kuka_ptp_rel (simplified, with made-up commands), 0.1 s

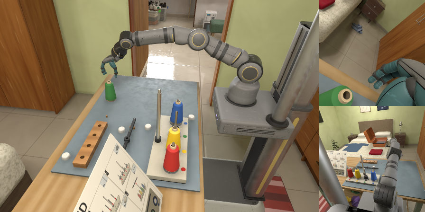R joints 11 61 24 41 -39 48 31, 716 -39 154, -1 0 -100, 95 -31 0, 55, tips 13 5 104, 18 73 106, 3 73 105. Torso joints 529. Base. Camera 373 889 662, 7 -80 -59, -99 -11 3

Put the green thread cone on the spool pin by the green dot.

PTP_REL {A1 -0.10, A2 0.14, A3 -0.03, A4 -0.22, A5 0.00, A6 0.05, A7 -0.01}
GRIP(56.0)
